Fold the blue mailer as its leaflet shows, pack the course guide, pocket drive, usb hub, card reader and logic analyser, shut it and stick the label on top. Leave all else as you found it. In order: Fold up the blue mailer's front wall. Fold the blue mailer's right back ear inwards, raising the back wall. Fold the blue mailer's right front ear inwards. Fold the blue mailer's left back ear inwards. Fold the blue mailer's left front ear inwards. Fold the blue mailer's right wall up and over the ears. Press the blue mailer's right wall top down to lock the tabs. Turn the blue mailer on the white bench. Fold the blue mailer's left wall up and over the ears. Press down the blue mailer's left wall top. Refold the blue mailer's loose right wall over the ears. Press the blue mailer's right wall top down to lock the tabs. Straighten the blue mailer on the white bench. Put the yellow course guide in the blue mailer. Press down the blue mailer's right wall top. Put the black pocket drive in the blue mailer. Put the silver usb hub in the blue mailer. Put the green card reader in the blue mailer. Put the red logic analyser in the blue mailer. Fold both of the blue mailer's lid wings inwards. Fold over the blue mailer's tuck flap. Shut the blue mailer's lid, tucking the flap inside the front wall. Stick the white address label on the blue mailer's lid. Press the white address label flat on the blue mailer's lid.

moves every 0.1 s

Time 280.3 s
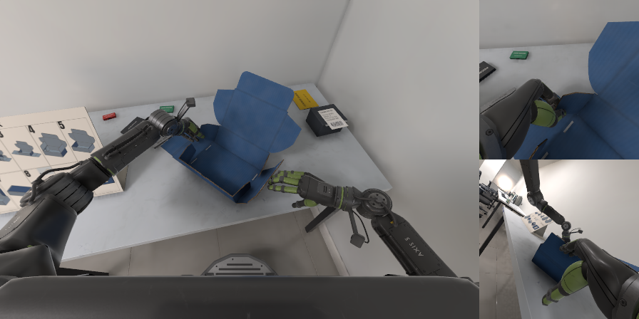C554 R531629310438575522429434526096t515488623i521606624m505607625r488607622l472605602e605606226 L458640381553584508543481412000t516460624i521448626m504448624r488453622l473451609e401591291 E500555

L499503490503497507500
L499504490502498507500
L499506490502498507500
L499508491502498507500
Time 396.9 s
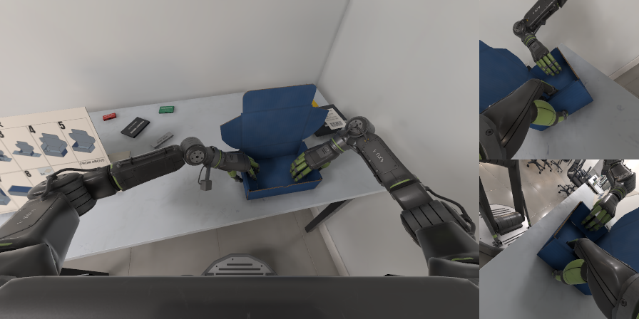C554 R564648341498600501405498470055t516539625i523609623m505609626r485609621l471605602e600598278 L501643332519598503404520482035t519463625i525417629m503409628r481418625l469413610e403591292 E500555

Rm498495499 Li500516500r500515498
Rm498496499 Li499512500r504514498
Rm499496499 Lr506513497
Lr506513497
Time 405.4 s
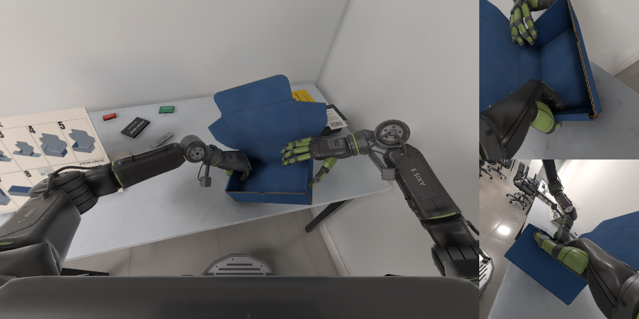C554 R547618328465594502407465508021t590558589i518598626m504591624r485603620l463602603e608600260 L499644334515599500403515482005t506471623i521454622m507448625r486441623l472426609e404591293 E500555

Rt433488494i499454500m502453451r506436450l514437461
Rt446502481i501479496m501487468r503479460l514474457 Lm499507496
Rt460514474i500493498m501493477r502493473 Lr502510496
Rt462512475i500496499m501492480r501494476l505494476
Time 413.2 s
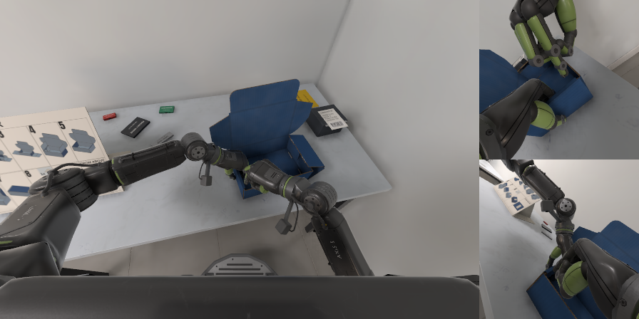C554 R504626320461587531432450554000t521544580i518546624m506544574r490540566l477539559e572625232 L497644334510599501402510482009t511471626i519445625m501448625r488447624l472426609e405590294 E500555

Ri500502501 Lm501501500
Ri500502501
Lm501502500
Lm500502499
hold
Li501506498m502501498r500499498
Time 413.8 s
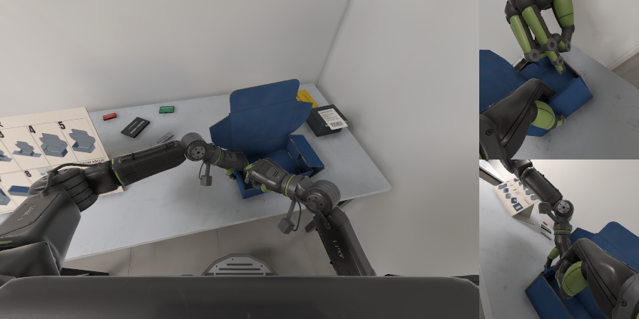C554 R505624320461587531432450554000t521544580i518547624m506544574r490540566l477539559e572625233 L497644334510599501402510482009t511471626i519445625m502448625r488447624l472426609e404590294 E500555

Lm502500497
Li501505497m502500497r500500498
Li501506497m502501497r500503497
Li501507496m502502498r500503497
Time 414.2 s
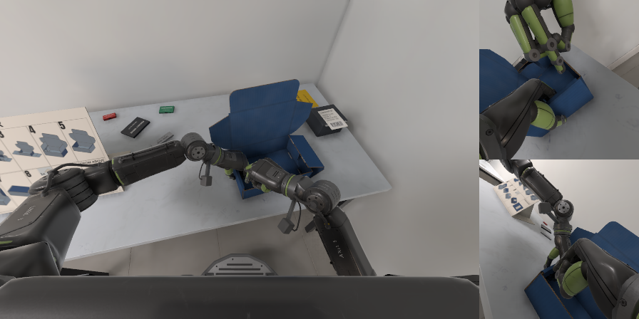C554 R505624320461587531432450554000t521544580i518547624m506544574r490540566l477539559e572625233 L497645334510600501402510481008t511472626i521449623m505449621r488448620l472426609e404590294 E500555

Li500509495m500502500
hold
hold
hold
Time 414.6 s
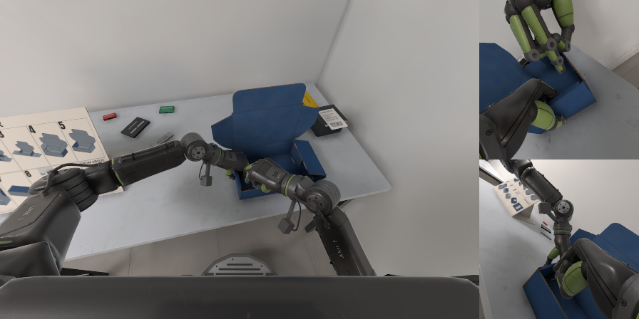C554 R505624320461587531432450554000t521544580i518547624m506544574r490540566l477539559e572625233 L497645334510600501402510481007t510473626i522452621m504450621r488450619l472426609e404590294 E500555

hold
R509492498
R519484497
R524481496e523493503
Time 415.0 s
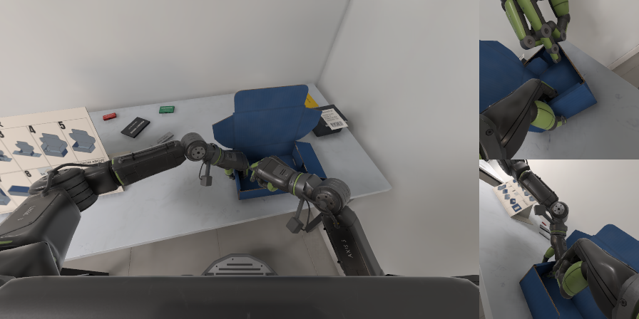C554 R510620320461587531432450554000t521544580i518547624m506544574r490540566l477539559e575624233 L497645334510599501402510481007t510473626i522452621m504450622r488449619l472426609e405590294 E500555

R524484498500498500500 L500499499
R525490504500493501500 L498498499500501500500
R527497510500489501500 L495498499500502500500
R528501513501488502500 L492498500500503500500
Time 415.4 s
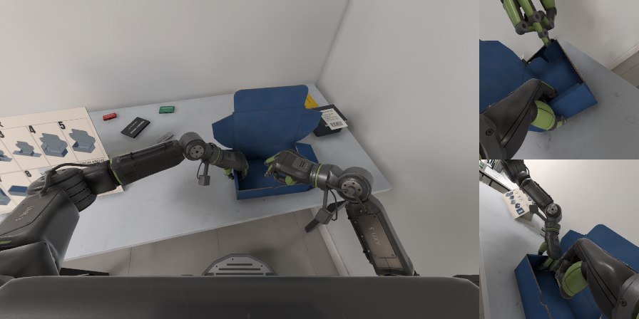C554 R521617322457586527427449546000t521544580i518547624m506544574r490540566l477539559e588619238 L496644334510600501402510483007t510473626i522452621m504450622r488449619l472426609e404589293 E500555

R527502513501488502500 L490499500500504500500
R526501513500488502500 L488499500500504500500
R525501513500487502500 L486499500500505500500
R525500513501487502500 L485499500500506500500
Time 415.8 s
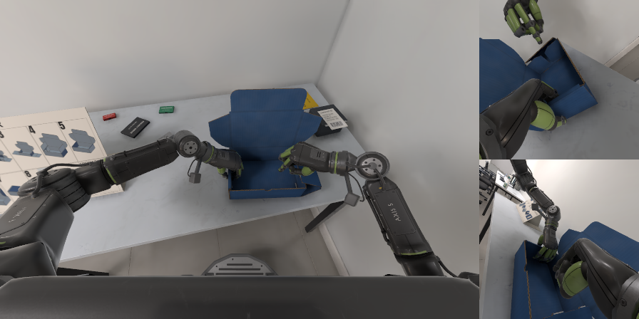C554 R532618328450585519421447531000t521544580i518547624m506544574r490540566l477539559e596614245 L491644335510600501401510490007t510473626i522453621m504450622r488449619l472426609e401588292 E500555

R526500513501487501500 L485499501500506500500
R527500513500487501500 L486499501500506500500
R527501512500488502500 L487498500500505500500
R525501512500488502500 L489499500500504500500
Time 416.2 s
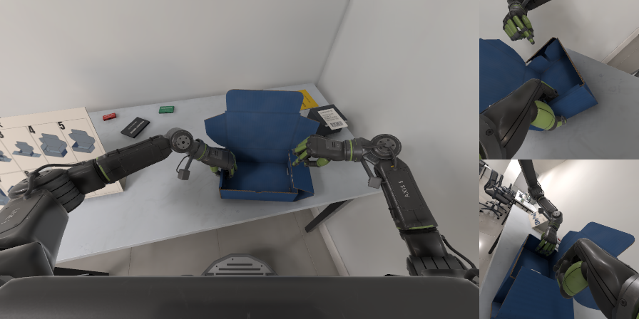C554 R543619333445583510419444516000t521544580i518547624m506544574r490540566l477539559e600610255 L485644335510600500400510498007t510473626i522453621m504450622r488449619l472426609e399587291 E500555

R524500512500487501500 L491499500500504500500
R525500513501487501500 L492499500500503500500
R526501513501487501500 L494499500500502500500
R525501513500488501500
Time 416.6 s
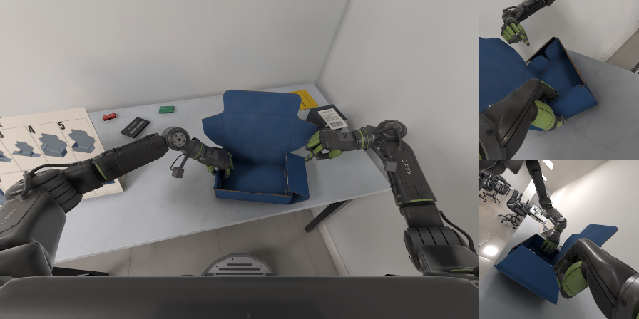C554 R554619339442581500419442499000t521544580i518547624m506544574r490540566l477539559e600604267 L482644335509600500400509502007t510473626i522453621m504450622r488449619l472426609e398587291 E500555

R523500513500489501500 L499499499
R514499507500493500500
R504498501500497500500
hold
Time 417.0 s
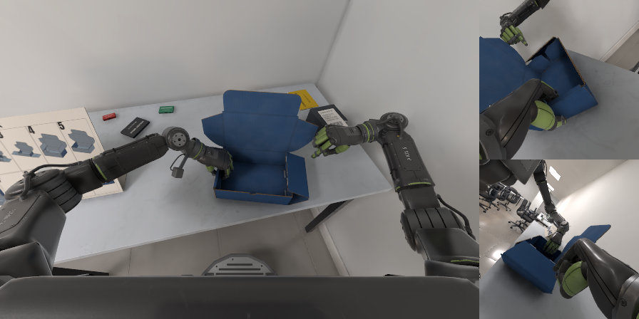C554 R559620341441581494420441492000t521544580i518547624m506544574r490540566l477539559e599599276 L482644335509600500400509502007t509473626i522453621m504450622r488449619l472426609e398587290 E500555

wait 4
R499499499
hold
hold
Rt501514508i502508502m500497503r500498505l501499505
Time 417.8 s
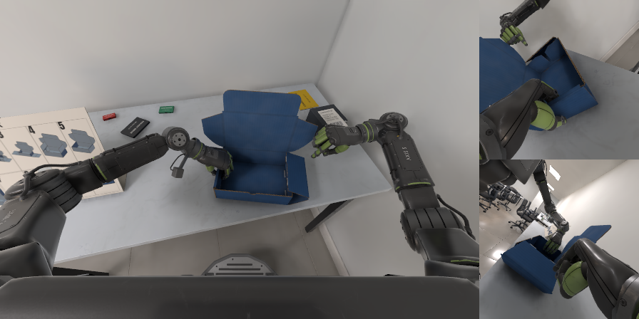C554 R559620341441581494420441492000t521544580i518547624m506544574r490540566l477539559e599600276 L482644335509600500400509502007t509473626i522453621m504450622r488449619l472426609e398587290 E500555

Rm500502508r500502509l500501508
Rt501513508i502508502m499504510r499502509l498501508
Rt500509509i501511502m499504510r499503509l498502508
Rt500506511i500511501m499505510r499504509l498503508
